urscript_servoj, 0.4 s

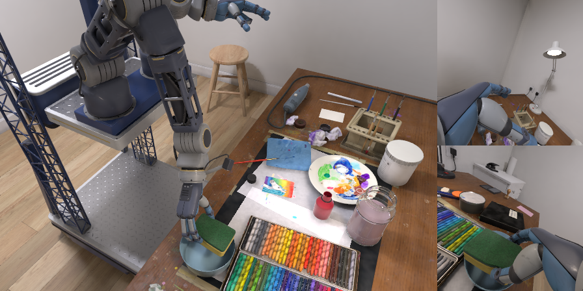R joints 17 44 4 123 63 -37 16, 666 -333 82, 41 0 -91, 0 -100 0, 51, tips 13 8 104, 20 71 105, 5 72 105, -9 35 51. L joints -17 -9 14 146 82 -61 32, 582 100 419, 94 -9 -34, -11 -99 -4, 81, tips 13 11 103, 20 -89 104, 5 -89 105, -9 -34 55. Torso joints 525. Camera 914 -693 734, -37 65 -67, 87 49 -1
servoj([0.3009, 0.7603, 0.0724, 2.1382, 1.0910, -0.6497, 0.2823]) # right
rq_move(93) # right
set_thumb([0.013, 0.008, 0.104]) # right
set_index([0.020, 0.071, 0.105]) # right
set_middle([0.005, 0.072, 0.105]) # right
set_ring([-0.009, 0.035, 0.051]) # right
servoj([-0.3020, -0.1599, 0.2493, 2.5461, 1.4395, -1.0578, 0.5548]) # left
rq_move(0) # left
set_thumb([0.013, 0.011, 0.103]) # left
set_index([0.020, -0.089, 0.104]) # left
set_middle([0.005, -0.089, 0.105]) # left
set_ring([-0.009, -0.034, 0.055]) # left
set_torso([0.525])

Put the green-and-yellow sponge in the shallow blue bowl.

servoj([0.3410, 0.8856, 0.0752, 2.0916, 0.9613, -0.6890, 0.3904]) # right
rq_move(138) # right
set_thumb([0.013, 0.011, 0.104]) # right
set_index([0.020, 0.070, 0.105]) # right
set_middle([0.005, 0.070, 0.105]) # right
set_thumb([0.013, 0.010, 0.103]) # left
